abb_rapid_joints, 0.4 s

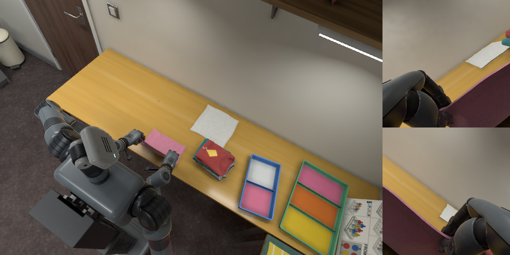R joints -26 28 -45 131 -41 -46 56, 395 -80 928, 38 12 -92, 91 10 39, 0, tips 15 40 123, 24 51 125, 6 52 125, -13 47 121. L joints 29 72 -94 137 -39 -72 115, 387 124 930, 39 -9 -92, -92 2 -39, 0, tips 14 -41 122, 24 -52 123, 6 -51 126, -13 -48 121. Torso joints 738. Base. Camera -24 -319 2115, 48 18 -86, 52 -85 11
T_ROB_R: MoveAbsJ [-26.1,28.4,-45.3,130.8,-41.3,-45.8,55.7], vmax, fine, tool0;
T_ROB_R: g_MoveTo 0.0;
T_ROB_R: Set_thumb [14.9,40.1,123.4];
T_ROB_R: Set_index [23.8,51.1,125.1];
T_ROB_R: Set_middle [5.6,51.8,125.5];
T_ROB_R: Set_ring [-12.6,47.5,120.5];
T_ROB_L: MoveAbsJ [28.9,71.8,-94.4,136.7,-38.9,-71.8,114.7], vmax, fine, tool0;
T_ROB_L: g_MoveTo 0.0;
T_ROB_L: Set_thumb [14.5,-41.1,122.1];
T_ROB_L: Set_index [24.0,-52.3,123.3];
T_ROB_L: Set_middle [5.6,-51.1,125.7];
T_ROB_L: Set_ring [-12.6,-47.9,121.2];
Set_torso [737.9];
Set_base [0.0,0.0,0.0];

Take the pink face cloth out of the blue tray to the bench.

T_ROB_R: MoveAbsJ [-13.8,25.8,-44.3,131.9,-21.4,-64.2,45.3], vmax, fine, tool0;
T_ROB_R: g_MoveTo 0.2;
T_ROB_R: Set_thumb [22.9,78.0,102.4];
T_ROB_R: Set_index [21.9,26.4,112.5];
T_ROB_R: Set_middle [5.6,38.6,118.4];
T_ROB_R: Set_ring [-12.2,48.2,120.9];
T_ROB_L: MoveAbsJ [35.8,73.5,-89.8,139.3,-16.4,-67.3,107.4], vmax, fine, tool0;
T_ROB_L: Set_thumb [21.9,-74.0,103.7];
T_ROB_L: Set_index [22.1,-34.0,113.8];
T_ROB_L: Set_middle [5.6,-37.1,117.6];
T_ROB_L: Set_ring [-12.7,-47.8,121.2];
